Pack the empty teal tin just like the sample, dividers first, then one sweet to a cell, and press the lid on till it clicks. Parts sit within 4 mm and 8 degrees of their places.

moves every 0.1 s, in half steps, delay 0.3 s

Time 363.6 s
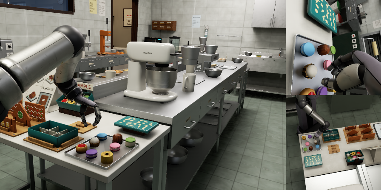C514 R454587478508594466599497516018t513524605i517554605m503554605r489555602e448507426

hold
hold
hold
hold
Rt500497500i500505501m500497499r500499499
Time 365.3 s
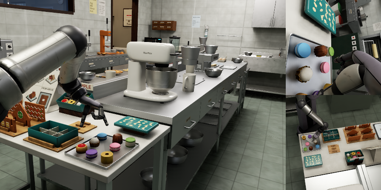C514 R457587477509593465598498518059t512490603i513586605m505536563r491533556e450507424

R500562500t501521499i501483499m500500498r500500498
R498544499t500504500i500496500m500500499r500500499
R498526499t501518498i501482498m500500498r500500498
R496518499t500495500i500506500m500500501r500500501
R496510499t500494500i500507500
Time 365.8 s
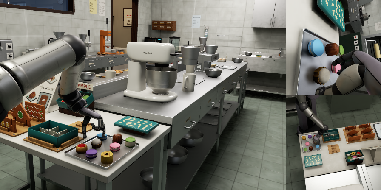C514 R457600477509593465598498518036t513505605i513572606m505537562r492534556e448514428

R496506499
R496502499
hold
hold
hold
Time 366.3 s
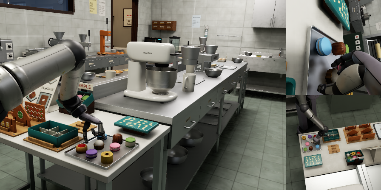C514 R457605477509593465598498518032t513509605i513570605m505537562r492534555e448517430

R501458496500496500500
R506420494500490500500
R516408482500488500500
R526426470500488500500
R528450469
R524466476498494499500
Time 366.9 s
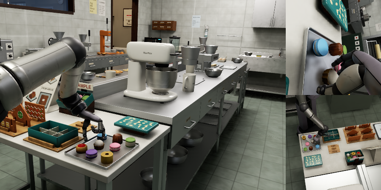C514 R457600478509593465598498520034t513507605i513572605m505537562r492534556e449514428

R515478484
R507484490
hold
hold
hold
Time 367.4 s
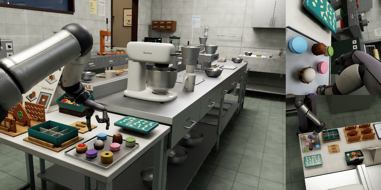C514 R462589473511593466597498526034t513507605i513572605m505537562r492534556e455506420

hold
R497522497
R493548496
R491570495
R492574498502498499500
R496562501
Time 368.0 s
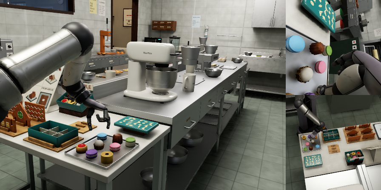C514 R463588472512593465596498526034t513507605i513572605m505537562r492534556e456505420

R498544499
R498526499500500500500
R498516499
R498510499
R499506498
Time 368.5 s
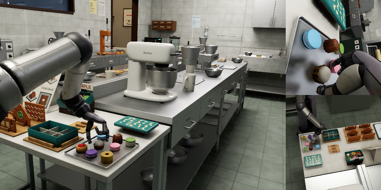C514 R462602472512593466596497527034t513507605i513572605m505537562r492534556e454512424

hold
hold
hold
Rt500505500i500496500
Rt500506500i500495500
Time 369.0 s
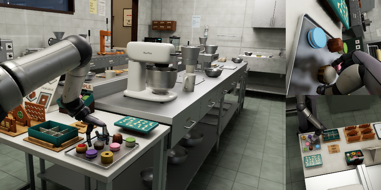C514 R462605472512593466596497527034t513507605i513572605m505537562r492534556e453514425

Ri500495500
Rt500504500i500495500
Rt500504500i500495500
Ri500495500
Rt500504500i500495500
Rt500501500i500499500
Rt500506499i500495499m500500498r500500498
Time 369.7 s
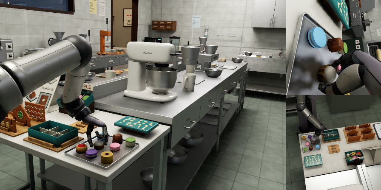C514 R462605472512593466596497527024t513514605i513565605m505537562r492534556e453514425

Rm500500497
R498494499t500507499i500494499r500500497
R498480499t500506499m500500497
R496460501i501494499m500500497r500500498
R489428503r500500498
R475406505
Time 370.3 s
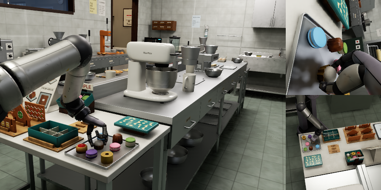C514 R462604472512593466596497527021t513516604i512562605m505537560r492534553e453514425

R439418509500502500500
R400448514m500500499r500501499
R369478519
R356492521500504500500
R352498518
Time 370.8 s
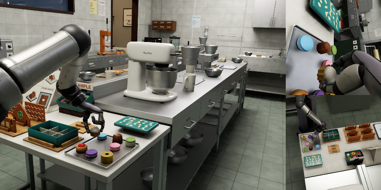C514 R456590473512593466596497526021t513515604i513562605m505537557r492534551e453506422

R360498514
R395506508
R432516503
R466520500
R482516499
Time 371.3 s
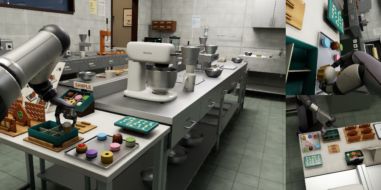C514 R428589477511593466597497525021t513515604i513562605m505537556r492535550e437507430

R490510497
R493506496
hold
hold
hold
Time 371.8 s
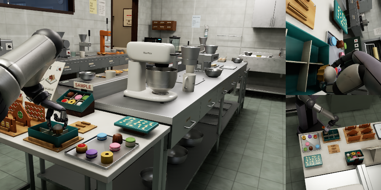C514 R421592477511593466597497524021t513515604i513562605m505537556r492535550e430510433

R497512497
R495524496500502500500
R495536494
R497538495
R499534496
R499526498
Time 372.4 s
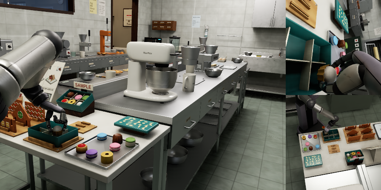C514 R421594477511593466597497524021t513515604i513562605m505537556r492535550e430511434

R499518498
hold
R499504498
hold
hold
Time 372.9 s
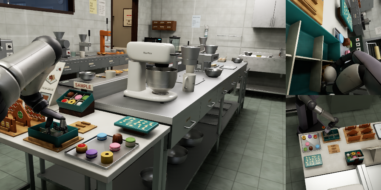C514 R420601476511593466597497524021t513515604i513562605m505537556r492535550e429515435

hold
Rt501505500i500495500r500500499
Rt500502500i500498500
Rt500499500i500501500r500500501
Rt500498500i500502500r500500501
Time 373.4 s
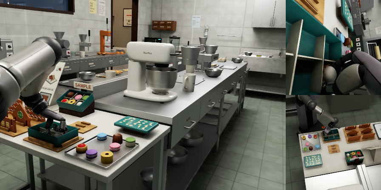C514 R420602476511593466597498524021t513515604i513562605m505537556r492535550e429516436

hold
hold
hold
R501488498
R501474498t500499500
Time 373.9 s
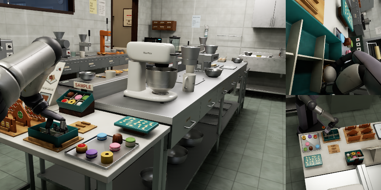C514 R420602476511593466597498524024t513514605i513564605m505537556r492535550e429516436

R501452498
R501438498i500501500m500500502r500500501
R526432489510500503500m500500504r500499503
R561434477519498506500m500500505r500499504e568430449
R605452465534498510500m500500504
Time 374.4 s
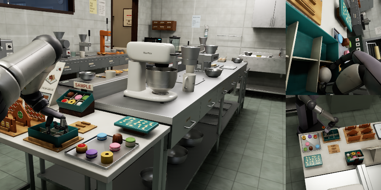C514 R421599476511593466597498524025t513513605i513564605m505537556r492535550e430514435

R636472458548498514500r500500502
R654490453557498517500
R660498448561498519500m500500501r500500501
R654502446561498519500
R645504448557498517500
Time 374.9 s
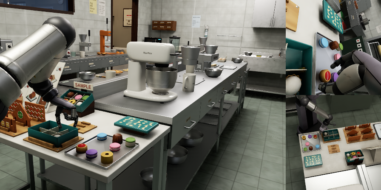C514 R435587473506598482597498524025t513513605i513565605m505536561r492534554e445501423

R622506455548498514500e601546347
R596506466536498511500e550516390
R572504478523498507500e505478441
R555500483515498505500e477452478
R541498489510500501500e471452498
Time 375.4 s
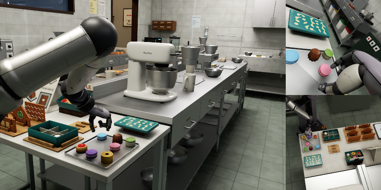C514 R468587464493597524597501525025t513513605i513565605m505536562r492534555e476503391

R528498492e475466505
Re486482506
hold
R500498500500500500500
hold
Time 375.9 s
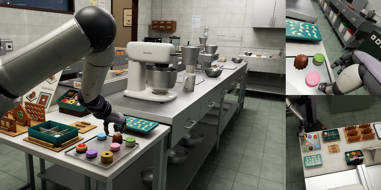C514 R479588461489593536596501527025t513513605i513565605m505536562r492534555e474497384

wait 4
R499498502
hold
hold
hold
R497502503i500501500
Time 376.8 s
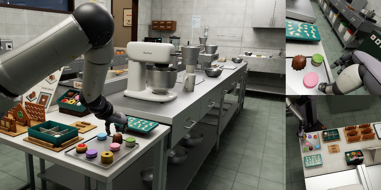C514 R480588461489593536596501526025t513513605i513565605m505536562r492534555e473496384

R495520517t500494500i500507500e496508532
R490544533e500526556
R488566540
R489574536
R491562522
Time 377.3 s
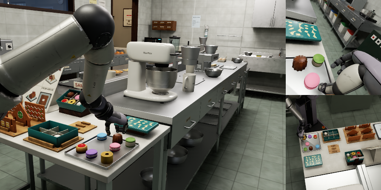C514 R480589463489593536596501526029t513511605i513569606m505536562r492534555e473497386

R495542509t500499500
R495524503
R498516499
R496510501
R498508499
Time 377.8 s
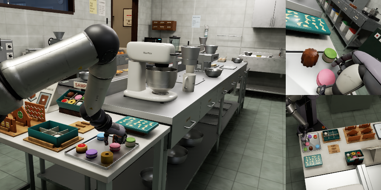C514 R478602468489593536596501526035t513507605i513572605m505536562r492534555e475506397

hold
R498500499
hold
hold
R496498499t500505500i500495500
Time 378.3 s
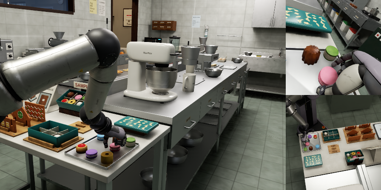C514 R478604468489593536596501526035t513506605i513572605m505536562r492534555e475508398

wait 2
Rt500504500i500495500
Rt500504500i500495500
Ri500495500
Rt500504500i500495500
Rt500502500i500497500
